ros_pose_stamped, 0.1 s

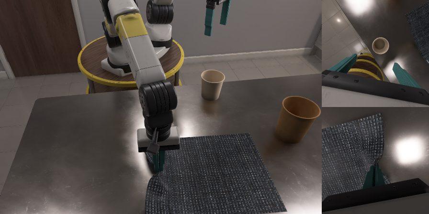R 604 -543 947, 0 0 -100, -74 -67 0, 3. L 509 -64 1196, 0 0 -100, 0 -100 0, 110. Camera 892 -912 1577, -46 61 -65, 80 60 -1
right_pose: {position: {x: 0.6040, y: -0.5432, z: 0.9468}, orientation: {x: -0.914, y: 0.406, z: 0.001, w: 0.000}}
right_gripper: {position: 0.0031}
left_pose: {position: {x: 0.5092, y: -0.0642, z: 1.1956}, orientation: {x: -1.000, y: 0.000, z: 0.001, w: 0.001}}
left_gripper: {position: 0.1100}

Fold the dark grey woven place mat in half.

right_pose: {position: {x: 0.6227, y: -0.5268, z: 0.9840}, orientation: {x: -0.914, y: 0.407, z: -0.008, w: 0.003}}
right_gripper: {position: 0.0000}
left_pose: {position: {x: 0.5092, y: -0.0641, z: 1.1956}, orientation: {x: -1.000, y: 0.000, z: 0.000, w: 0.001}}
